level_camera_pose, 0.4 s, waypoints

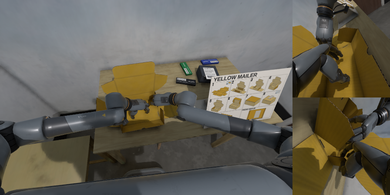R 69 612 423, -10 72 68, -99 -1 -14, 0, tips 16 43 105, 25 57 109, 6 45 63, -14 43 57. L -38 621 329, -1 100 5, -87 1 -49, 68, tips 17 -5 124, 28 -91 125, 6 -90 124, -16 -89 121. Base. Head -6 54. Camera 662, 0 81 58, 100 0 0
R517653356490572568401499486000t500500500i500500500m500500500r500500500 L491655332499600505413501451068t500500500i500500500m500500500r500500500 B500500500 E500500

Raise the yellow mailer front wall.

R517654355490574567401499485000t505518490i498482487m500500501 L495649324510597522427522436035t500483500i498517500m500519500r502520500
